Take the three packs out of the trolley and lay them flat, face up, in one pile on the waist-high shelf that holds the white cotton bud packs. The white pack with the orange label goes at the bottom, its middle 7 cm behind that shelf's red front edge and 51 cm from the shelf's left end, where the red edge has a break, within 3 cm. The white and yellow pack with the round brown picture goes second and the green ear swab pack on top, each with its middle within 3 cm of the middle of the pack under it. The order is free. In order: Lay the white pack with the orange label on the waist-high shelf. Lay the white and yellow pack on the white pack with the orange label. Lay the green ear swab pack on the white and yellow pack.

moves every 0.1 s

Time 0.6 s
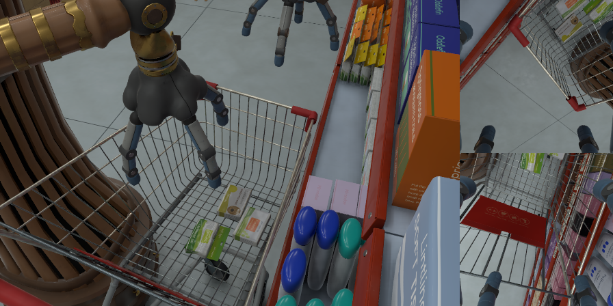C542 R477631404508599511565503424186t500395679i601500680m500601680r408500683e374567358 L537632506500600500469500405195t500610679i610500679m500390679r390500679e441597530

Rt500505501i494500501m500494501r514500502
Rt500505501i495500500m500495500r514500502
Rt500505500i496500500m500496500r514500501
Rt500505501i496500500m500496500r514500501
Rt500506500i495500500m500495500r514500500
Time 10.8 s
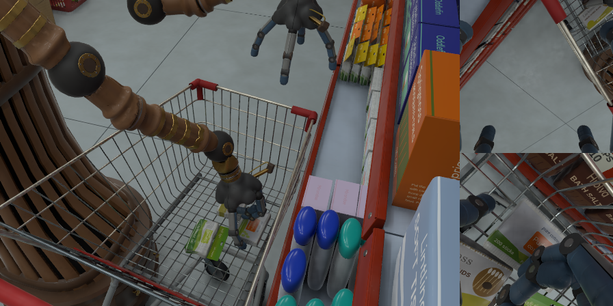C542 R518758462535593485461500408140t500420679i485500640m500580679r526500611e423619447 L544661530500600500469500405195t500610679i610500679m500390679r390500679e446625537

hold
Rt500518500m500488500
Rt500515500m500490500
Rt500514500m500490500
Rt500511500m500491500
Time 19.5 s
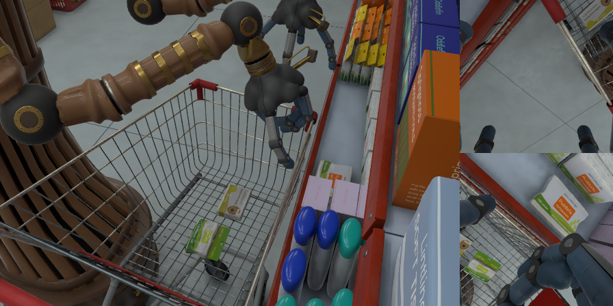C542 R535659445546588486469501405139t500420679i485500640m500580679r526500610e412621413 L544661530500600500469500405195t500610679i610500679m500390679r390500679e446625537

R457504533498500495500e464525519
R461517532e467522522
R467528530e472518523
R474538527e478513520
R480544523500500502500
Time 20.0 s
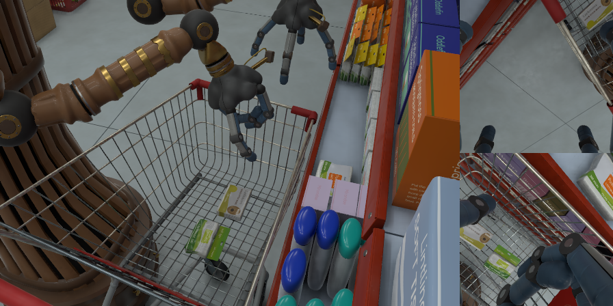C542 R518672461548586485469501405139t500420679i485500640m500580679r526500610e393632425 L544661530500600500469500405195t500610679i610500679m500390679r390500679e446625537

R485547519500500503500
R488548517501500503500
R490549516501500503500e498502507
R490549517501500503500e501500505
R489548516501500502500e503500505
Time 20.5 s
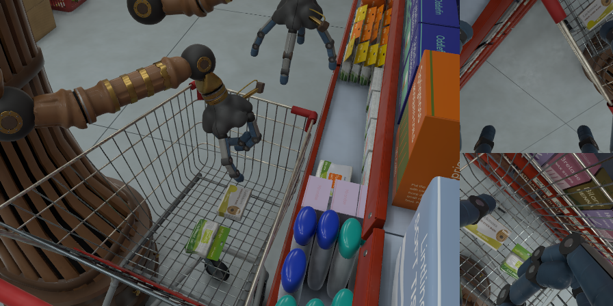C542 R513697469543589485468500405139t500420679i485500640m500580679r526500610e389635431 L544661530500600500469500405195t500610679i610500679m500390679r390500679e446625537

R489549517501500502500
R490549516502500502500
R490548516502499503500
R489548516502499503500e516495505
R490546516502500502500e519494505
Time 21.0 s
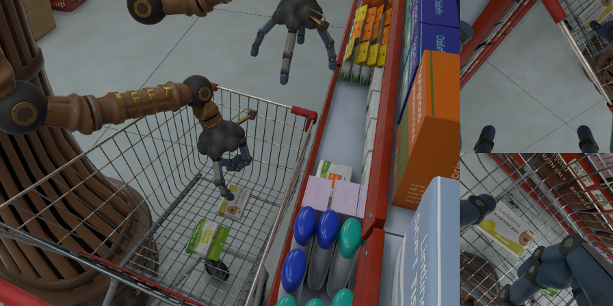C542 R507727479538591487468500405139t500420679i485500640m500580679r526500610e394634435 L544661530500600500469500405195t500610679i610500679m500390679r390500679e446625537

R492542514501500502500
R492537513501499502500
R493529510
R495521507502500501500
R497511503
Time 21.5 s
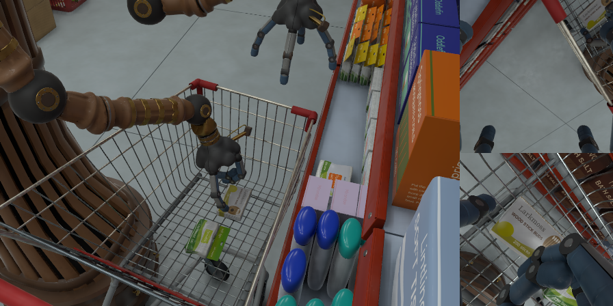C542 R504745485536593488468500405139t500420679i485500640m500580679r526500610e402631440 L544661530500600500469500405195t500610679i610500679m500390679r390500679e446625537

R498502501
hold
hold
R500508498
R501517497
